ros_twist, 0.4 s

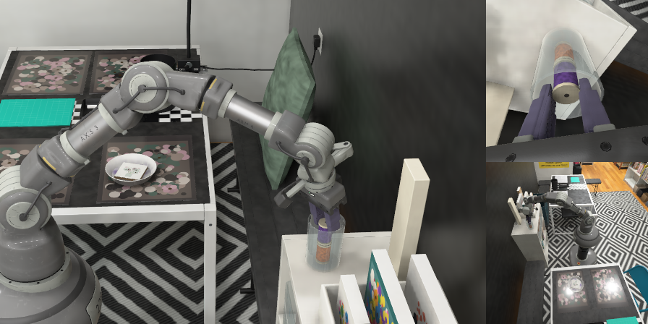R 664 -57 288, 24 17 -96, -57 82 0, 31. Camera 347 -1318 1257, 9 84 -54, 100 -9 3

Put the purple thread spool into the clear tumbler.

twist: {linear: {x: -0.001, y: 0.001, z: 0.000}, angular: {x: 0.00, y: 0.00, z: 0.00}}
gripper: {position: 0.046}
